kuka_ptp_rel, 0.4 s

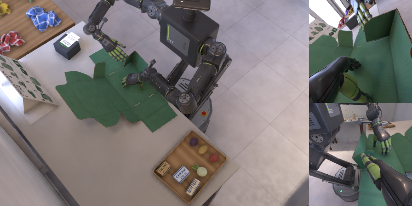R joints 23 82 -38 103 129 -90 -48, 241 -333 852, -65 13 -75, 25 97 -6, 31, tips 55 104 74, 27 145 95, 5 154 102, -18 145 98, -40 123 85. L joints 81 18 -105 114 47 -48 47, 353 -94 796, 2 -2 -100, -42 91 -3, 90, tips 15 6 124, 21 -98 125, 4 -98 126, -13 -99 121, -28 -98 106. Torso joints 349. Base. Camera 1056 772 2506, -36 -35 -87, -71 70 1

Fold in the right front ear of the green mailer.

R: PTP_REL {A1 -3.22, A2 5.82, A3 -0.35, A4 -6.93, A5 2.59, A6 -2.78, A7 -12.98}
R: GRIP(29.7)
R: SET_middle({middle_x -0.4, middle_y 0.0, middle_z -0.4})
L: GRIP(74.5)
